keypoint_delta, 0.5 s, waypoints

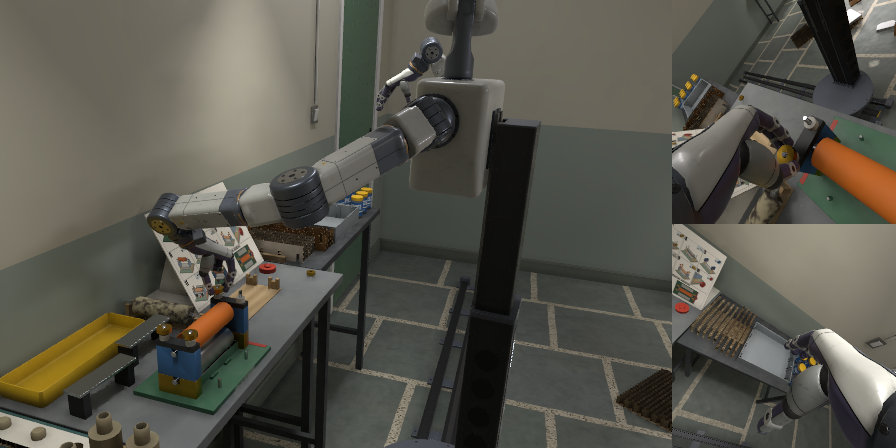R 209 185 1912, 0 100 0, -91 0 40, 96, tips 15 -12 123, 21 106 124, 4 106 125, -13 107 122, -28 104 102. L -258 544 1192, 1 100 0, -75 1 -66, 19, tips 17 -28 124, 23 -62 125, 7 -63 125, -10 -43 56, -22 -41 51. Base. Camera 701, 1 30 95, 100 -4 0

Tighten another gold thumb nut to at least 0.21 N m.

R500500501 L500500501511500510489500490t493480492i500509497m500509497r500500500l500500500 B500500500
